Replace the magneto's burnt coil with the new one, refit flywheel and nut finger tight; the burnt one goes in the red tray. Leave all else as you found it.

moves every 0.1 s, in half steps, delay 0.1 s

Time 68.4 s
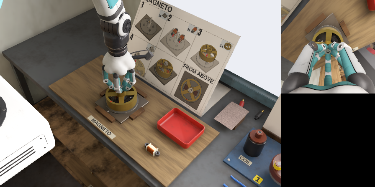C545 R481677438500600500429500429015t500484646i514495646m509512647r491513647l484495647e459522399

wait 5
R499494498
R499492498
hold
hold
hold
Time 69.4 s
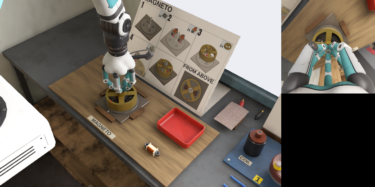C545 R481677438500600500430500429015t500484646i514495647m509512647r491513647l484495647e458522399

hold
Ri490502495r507488492
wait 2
Rt500504498i494501497m496495497r504493496l508504496
Rt500501500i499500500m499500500r500499500l501500500
R501492497t500499500i501500500m500501500r499500500l499500500
Rr499500500
Rt500499499i501500499m500500499r499500499l499500499
Rm501501499r499501499
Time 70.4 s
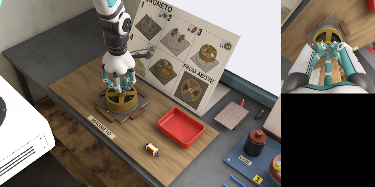C545 R481676438500600500430500429019t500482646i516494647m510513647r490514647l482494647e458522399

R499498498t500496499i504499499m503504499r498504499l496499499
Rt500494500i507498500m505507499r496506499l495498500
Rt500495501m504505500r497504500
hold
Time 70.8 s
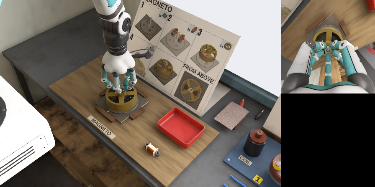C545 R481676438500600500430500429030t500477646i521493646m514519646r487519646l478493646e458522399

Rl499500500
hold
hold
R501498497500544500500
R501498497500590500500
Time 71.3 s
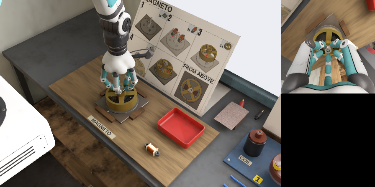C545 R481676438500600500421500439032t500476647i523492647m514519646r486519646l477493646e458522399

R501500497500606500500
R499500498500606500500
R499498498500606500500
R499498498500606500500
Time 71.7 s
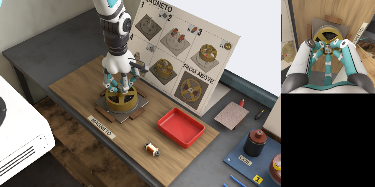C545 R481676438500600500401500514032t500476647i523492647m514519646r486519646l477493646e458522399

R500498496500608500500
R500500496500608500500
R501500497500606500500
R499498498500606500500
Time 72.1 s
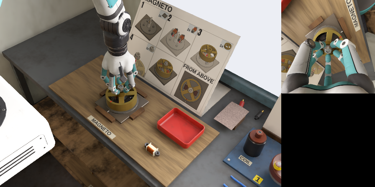C545 R481676438500600500442500581032t500476647i523492647m514519646r486519646l477493646e458522399

R499498498500606500500
R499498498500606500500
R501500497500608500500
R501500497500608500500
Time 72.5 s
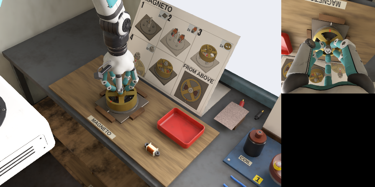C545 R481676438500600500518500598032t500476647i523492647m514519646r486519646l477493646e458522399

R501500497500606500500
R498498496500606500500
R498498496500606500500
R501498497500606500500
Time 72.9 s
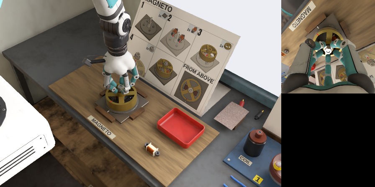C545 R481677438500600500584500555032t500476647i523492647m514519646r486519646l477493646e458522399

R501500497502606499500
R501500497502608499500
R499498498500608500500
R499498498500606500500
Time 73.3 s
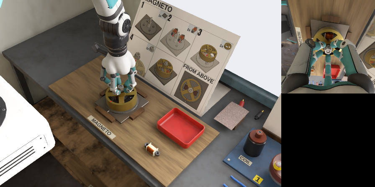C545 R481677438500600500597500477032t500476647i523492647m514519646r486519646l477493646e458522399

R499500498500606500500
R500500496500606500500
R501498497500606500500
R501498497502600499500
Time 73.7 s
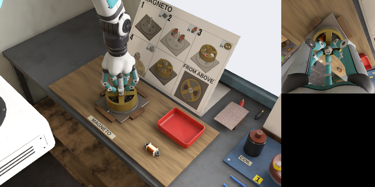C545 R481677438500600499552500414032t500476647i523492647m514519646r486519646l477493646e459523400

R501498497502562499500
R500498496500522500500
hold
R499500498
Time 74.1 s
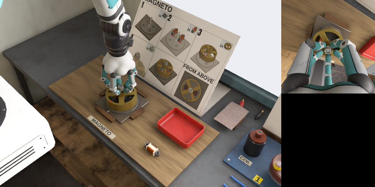C545 R481677438500600500526500403032t500476647i523492647m514519646r486519646l477493646e459523399

Rt500502500i499501500m499499500r501499500l501500500
Rt500505500i496502500m497497500r503496500l505501500
Rt500505500
Rt500505500i495501500m497496500r503496500l505502500
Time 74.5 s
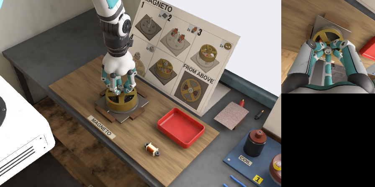C545 R481677438500600500526500403025t500480647i520494647m512517646r488517647l480493647e459523400

Rt500505500i495501500m498496500r503496500l505502500
Rt500505500i495502500m497496500r503496500l505502500
Rt500500499i495502500m497496500r500499500l501500500
Rt500502499i498501499m499499500r502497499l503501499
